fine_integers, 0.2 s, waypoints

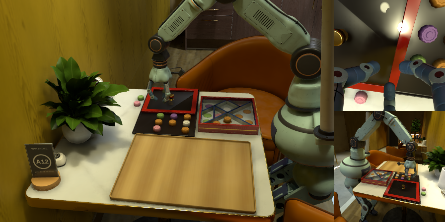R 525 -37 822, 0 0 -100, 17 99 0, 32, tips 0 -24 146, 21 12 147, -21 12 146. Base. Camera 93 1235 1538, 26 -82 -50, -96 -29 -2
52514,-3742,82216,-2665,-31254,-21,3188,0,-2384,14638,2073,1235,14661,-2050,1218,14641,0,0,0

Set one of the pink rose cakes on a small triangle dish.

56946,-4684,82098,-3621,-31173,33,3147,0,-2365,14642,2077,1249,14656,-2055,1231,14636,-24,5,0
